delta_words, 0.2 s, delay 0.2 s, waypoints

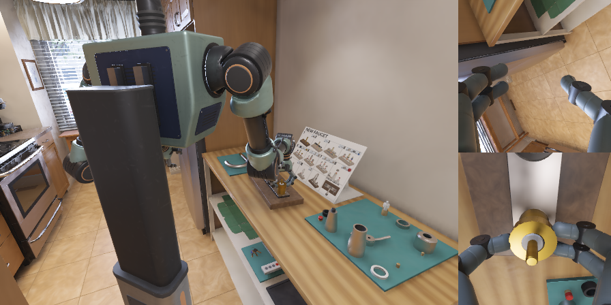R 232 562 940, -1 100 0, 96 1 28, 39, tips 0 -31 130, 12 26 131, -12 25 131. L -314 468 1125, 17 72 68, -22 70 -68, 60, tips 0 39 145, 12 -38 147, -12 -38 146. Base. Camera 1498, -2 37 93, 100 5 0

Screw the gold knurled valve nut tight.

R right 0 tipnear 1 cw 21 close 15t500505498i500496499m500495498 L right 1t500500500i500499500m500499500 B500500500
